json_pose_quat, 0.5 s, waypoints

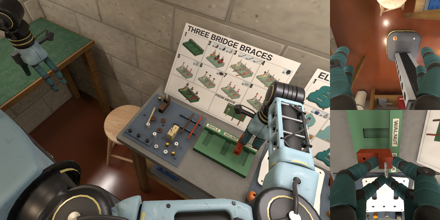R 516 -431 957, 0 1 -100, 100 -1 0, 15, tips 19 -15 130, 19 16 131, -19 5 130, -19 -5 130. L 318 249 1047, 0 0 -100, 0 -100 0, 112, tips 19 66 131, 19 -66 131, -19 -66 131, -19 66 131. Base. Camera 93 -344 1553, 51 29 -81, 52 -86 2
{"right": {"position": [0.516, -0.431, 0.957], "rotation": [0.003, -0.711, -0.703, -0.003], "gripper": 0.015, "thumb": [0.019, -0.015, 0.130], "index": [0.019, 0.016, 0.131], "middle": [-0.019, 0.005, 0.130], "ring": [-0.019, -0.005, 0.130]}, "left": {"position": [0.318, 0.249, 1.047], "rotation": [0.001, 1.000, 0.000, -0.001], "gripper": 0.112, "thumb": [0.019, 0.066, 0.131], "index": [0.019, -0.066, 0.131], "middle": [-0.019, -0.066, 0.131], "ring": [-0.019, 0.066, 0.131]}, "base": [0.000, 0.000, 0.000]}

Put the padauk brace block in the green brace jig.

{"right": {"position": [0.511, -0.465, 0.923], "rotation": [0.000, -0.711, -0.703, 0.000], "gripper": 0.001, "thumb": [0.019, 0.007, 0.119], "index": [0.019, -0.019, 0.109], "middle": [-0.019, -0.028, 0.106], "ring": [-0.019, 0.028, 0.106]}}
